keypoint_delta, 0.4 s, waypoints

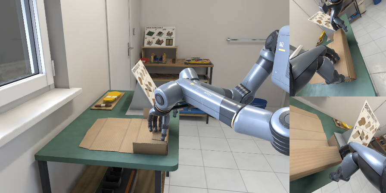R 120 411 1072, 0 100 1, -61 0 79, 57, tips 17 8 123, 27 80 125, 6 84 125, -16 85 121. L 61 401 825, -4 100 4, 21 5 -98, 53, tips 16 -12 124, 27 -83 125, 6 -80 124, -15 -78 121. Base. Camera 489, 0 29 96, 100 1 0

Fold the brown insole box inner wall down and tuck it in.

R494512545509498498492500495t500500500i502520497m500481494r500500500 L492513494502495472516504504t501504500i500497500m500488501r500492500 B500500500
